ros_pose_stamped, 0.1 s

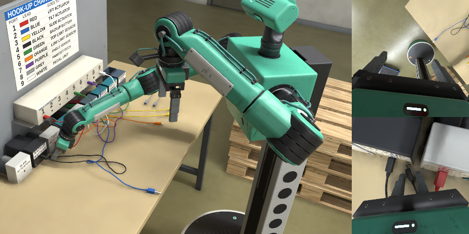R 832 -241 817, 46 -10 -88, -20 -98 0, 27. L 505 319 1403, 0 0 -100, 0 -100 0, 110. Base. Camera 752 1182 1968, -25 -79 -56, -96 25 8
right_pose: {position: {x: 0.8320, y: -0.2408, z: 0.8166}, orientation: {x: 0.965, y: -0.097, z: 0.241, w: 0.026}}
right_gripper: {position: 0.0268}
left_pose: {position: {x: 0.5048, y: 0.3194, z: 1.4034}, orientation: {x: 1.000, y: 0.000, z: -0.001, w: 0.001}}
left_gripper: {position: 0.1100}
base: {forward: 0.0000, left: 0.0000, turn_left: 0.000}

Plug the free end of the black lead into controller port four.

right_pose: {position: {x: 0.8319, y: -0.2409, z: 0.8166}, orientation: {x: 0.965, y: -0.097, z: 0.244, w: 0.025}}
right_gripper: {position: 0.0006}
left_pose: {position: {x: 0.5051, y: 0.3195, z: 1.4033}, orientation: {x: 1.000, y: 0.000, z: -0.001, w: 0.001}}
